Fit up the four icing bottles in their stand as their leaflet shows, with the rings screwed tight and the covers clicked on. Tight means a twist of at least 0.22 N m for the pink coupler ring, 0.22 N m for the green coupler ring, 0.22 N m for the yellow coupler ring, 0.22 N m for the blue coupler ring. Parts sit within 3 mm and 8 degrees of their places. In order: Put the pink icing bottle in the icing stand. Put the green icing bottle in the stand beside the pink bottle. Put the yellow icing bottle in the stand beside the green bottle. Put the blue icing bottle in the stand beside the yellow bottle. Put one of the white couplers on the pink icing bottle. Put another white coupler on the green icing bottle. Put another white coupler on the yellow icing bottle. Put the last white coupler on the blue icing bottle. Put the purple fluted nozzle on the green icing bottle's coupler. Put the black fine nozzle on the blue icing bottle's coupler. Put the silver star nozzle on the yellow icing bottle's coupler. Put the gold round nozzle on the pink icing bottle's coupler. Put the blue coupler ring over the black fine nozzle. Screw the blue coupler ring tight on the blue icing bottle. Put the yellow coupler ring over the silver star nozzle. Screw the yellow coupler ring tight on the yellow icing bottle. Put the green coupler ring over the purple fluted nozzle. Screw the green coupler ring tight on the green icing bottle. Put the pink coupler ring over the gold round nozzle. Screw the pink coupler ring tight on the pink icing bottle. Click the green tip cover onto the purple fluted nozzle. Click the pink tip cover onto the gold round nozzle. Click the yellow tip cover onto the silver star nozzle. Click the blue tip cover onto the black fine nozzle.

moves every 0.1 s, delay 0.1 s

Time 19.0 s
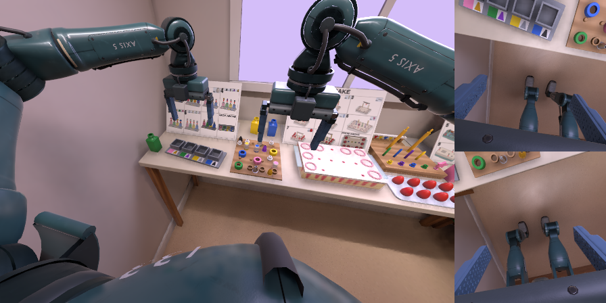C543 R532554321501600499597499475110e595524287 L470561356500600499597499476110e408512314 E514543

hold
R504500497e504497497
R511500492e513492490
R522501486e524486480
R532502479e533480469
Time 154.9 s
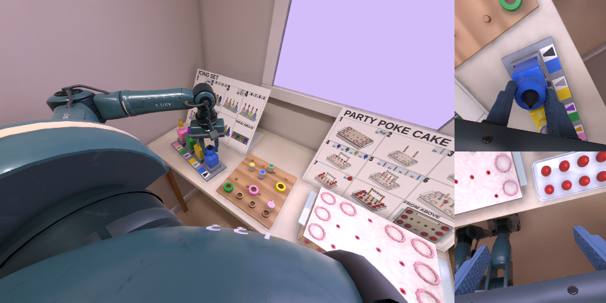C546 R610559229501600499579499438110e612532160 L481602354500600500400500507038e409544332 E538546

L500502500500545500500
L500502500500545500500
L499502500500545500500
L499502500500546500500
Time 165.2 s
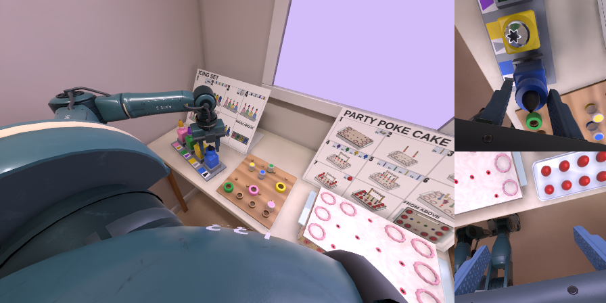C546 R610559229501600499579499438110e612532160 L480604354500600500586500550047e409546332 E538546

L500500500500442499500
L500500500500441500500
L500500500500441500500
L500500500500441500500
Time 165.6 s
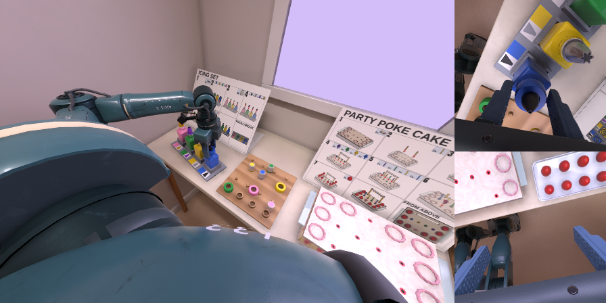C546 R610559229501600499579499438110e612532160 L480604354500600500514500599047e409547332 E538546

L500500500500442500500
L500500499500442500500
L500500500500442500500
L500500500500441500500e500499500
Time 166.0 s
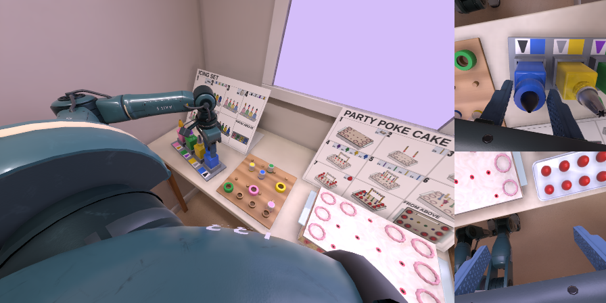C546 R610559229501600499579499438110e612532159 L481604354500600500432500573047e409547331 E538546

L501500500500442500500
L500500500500442500500
L500500500500442500500
L500500500500442500500
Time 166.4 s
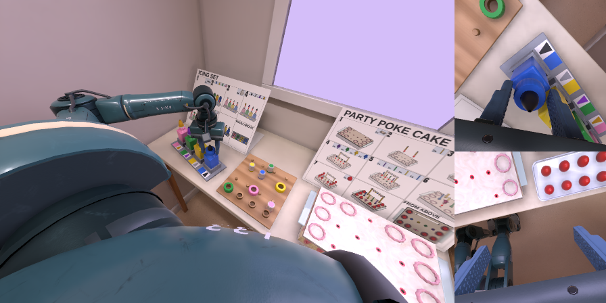C546 R610559229501600499579499438110e612532159 L481604354500600500400500492047e409547331 E538546

L500500500500449500486
L500500500500472500500
L500500500500492500500
hold
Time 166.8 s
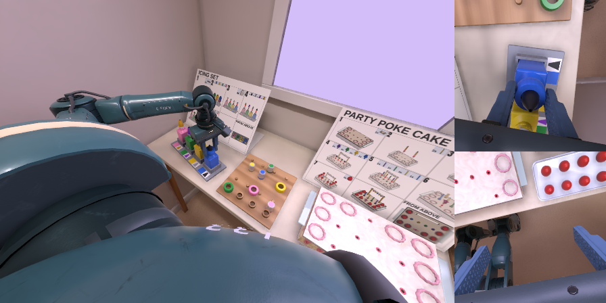C546 R610559229501600499579499438110e612532159 L481604354500600500421500438037e409548331 E538546

L501500500500508500500
L500500499500530500500
L500501499500549500500e500495501
L500501499500557500500
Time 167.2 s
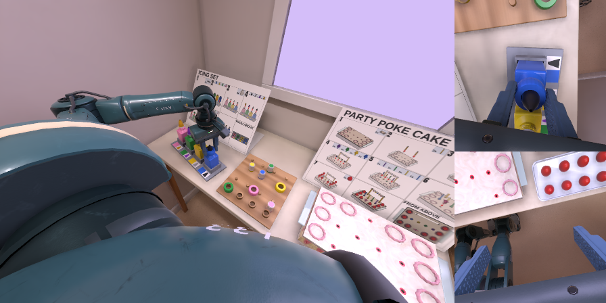C546 R610559229501600499579499438110e612532159 L481604354500600501406500465037e409547331 E538546

L500501500499558501500
L500501500499559501500
L499500500500559500500
L499500500500559500500
